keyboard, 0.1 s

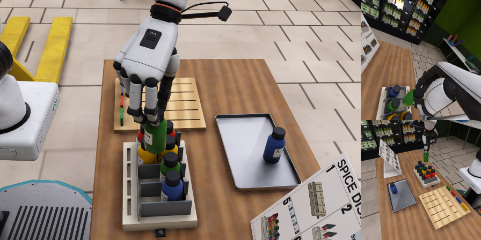R -22 522 633, 2 100 0, -45 1 -89, 25, tips 21 42 176, 34 89 178, 8 87 177, -15 61 79, -31 59 72. Base. Camera 1644, 4 65 76, 100 -6 0

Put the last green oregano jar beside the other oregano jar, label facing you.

> a7 f7 s1 e3 x15
